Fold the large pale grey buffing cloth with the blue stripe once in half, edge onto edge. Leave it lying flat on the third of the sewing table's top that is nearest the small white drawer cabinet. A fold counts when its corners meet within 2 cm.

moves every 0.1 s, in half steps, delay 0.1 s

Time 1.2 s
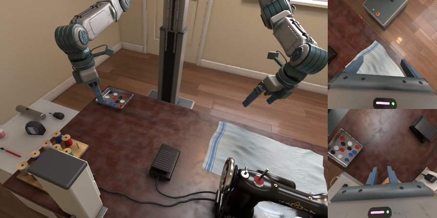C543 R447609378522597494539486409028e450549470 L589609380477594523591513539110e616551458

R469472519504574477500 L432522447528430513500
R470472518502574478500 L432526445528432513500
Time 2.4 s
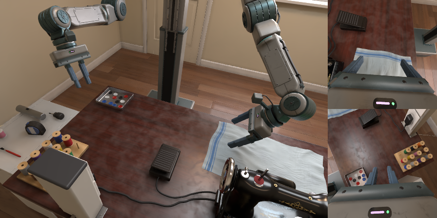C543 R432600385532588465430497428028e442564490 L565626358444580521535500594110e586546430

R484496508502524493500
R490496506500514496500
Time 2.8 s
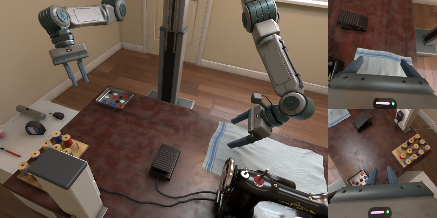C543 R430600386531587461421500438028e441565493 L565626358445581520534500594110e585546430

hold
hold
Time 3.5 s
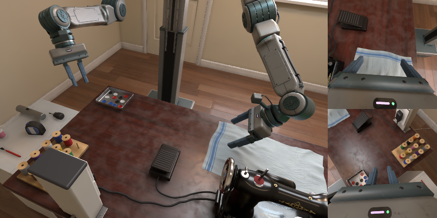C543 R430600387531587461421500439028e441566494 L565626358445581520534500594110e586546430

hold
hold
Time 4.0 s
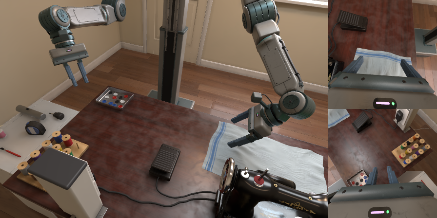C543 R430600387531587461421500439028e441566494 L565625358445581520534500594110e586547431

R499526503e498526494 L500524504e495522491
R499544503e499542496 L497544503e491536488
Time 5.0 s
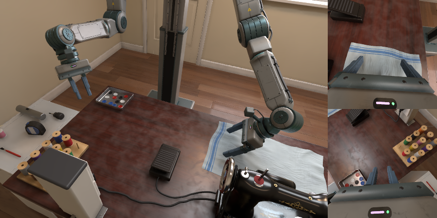C543 R429615386531587461421500439028e441580493 L565640358445581520534500594110e586561431

hold
R499500503 L499512509499500498500
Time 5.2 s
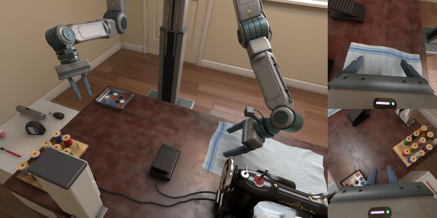C543 R430615386531587461421500439028e441580493 L565640358445581520534500594110e586561431

L500526511499498496500
L501536515498498494500
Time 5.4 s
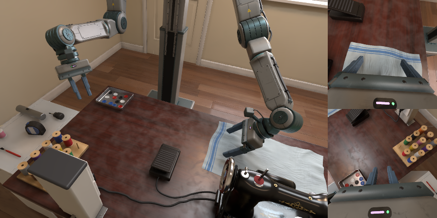C543 R430615386531587461421500439028e441580493 L565641358445581520534500594110e586561431

L501534513498496494500
L500522511498498494500
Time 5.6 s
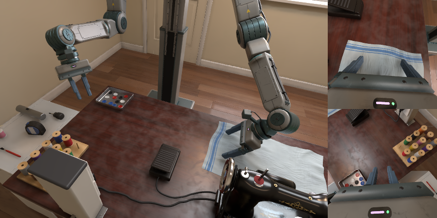C543 R430615386531587461421500439028e441580493 L565644359446582519533500594110e585562431

hold
hold
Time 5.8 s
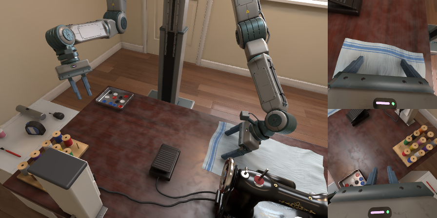C543 R430615386531587461421500439028e441580493 L565646360447583519533500594110e585563432

L499498503
hold
hold
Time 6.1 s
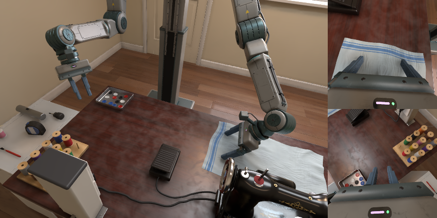C543 R430615386531587461421500439028e441580493 L565647360447583519533500594110e585563432

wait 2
L500498504
hold
L496500506
L483500522502498506500
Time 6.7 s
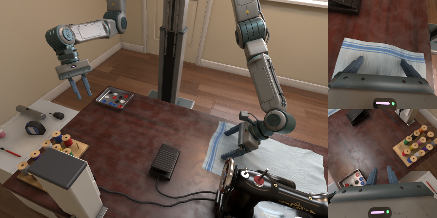C543 R430615386531587461421500439028e441580493 L565647360447583518533500594110e585563432

L466498539504498509500
L445498562506496515500
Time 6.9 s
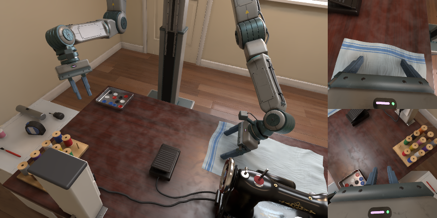C543 R430615386531587461421500439028e441580493 L564647361446582518532500595110e585563433

L427498577505496519500
L412498583505496519500
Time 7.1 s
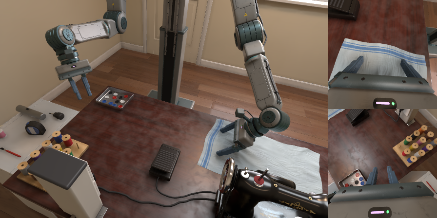C543 R430615386531587461421500439028e441580493 L560647365443580519531500595110e586567438

L400498579505498518500
L391498568504498511500
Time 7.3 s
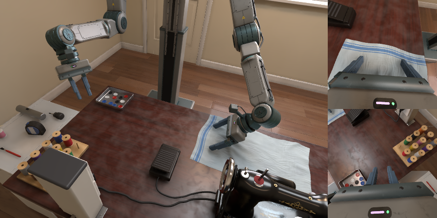C543 R430615387531587461421500439028e441580493 L553646371439577519531500595110e588572445

L385500557
L383500552
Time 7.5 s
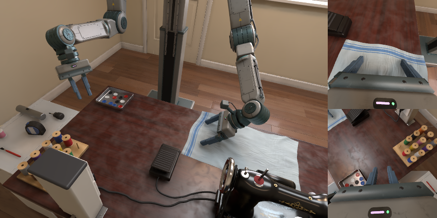C543 R430615387531587461421500439028e441580493 L545646376437575520530500595110e587576450

L384500549
L384500549
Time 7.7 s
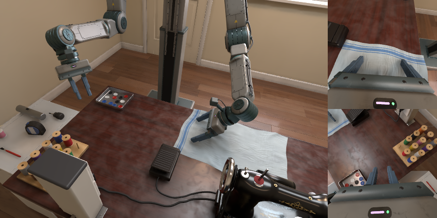C543 R429615386531587461421500439028e441580493 L536646380436574520530500595110e584579454

L383500547
L383500547
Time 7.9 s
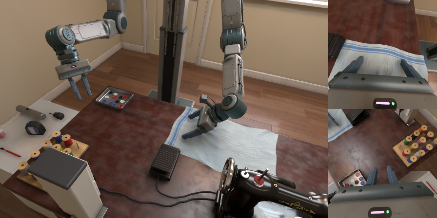C543 R430615386531587461421500439028e441580493 L527646383436574520530500595110e580581458

L383500547
L383500547
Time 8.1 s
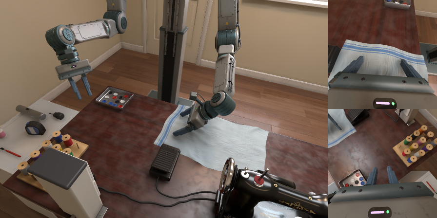C543 R430615386531587461421500439028e441580493 L518646386436574520530500595110e575584461

L383502547
L383500547
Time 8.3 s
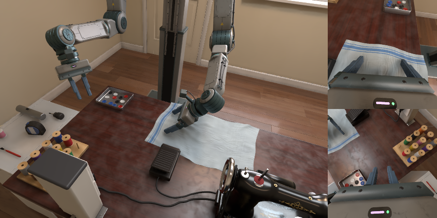C543 R429615386531587461421500439028e441580493 L510646390436574520530500595110e569585464

L383500547
L385500546
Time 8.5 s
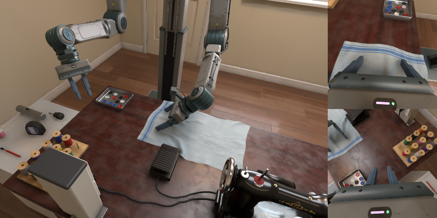C543 R429615387531587461421500439028e441580493 L501646393436574520530500595110e564587466

L388500543
L397502539
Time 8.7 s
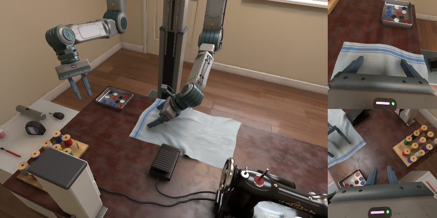C543 R429615387531587461421500439028e441580493 L492646396436574520530500595110e557588469

L409502537
L424500531
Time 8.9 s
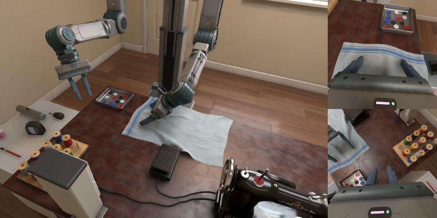C543 R429615387531587461421500439028e441580493 L484646399436574520530500595110e551588471

L441500525
L462500517
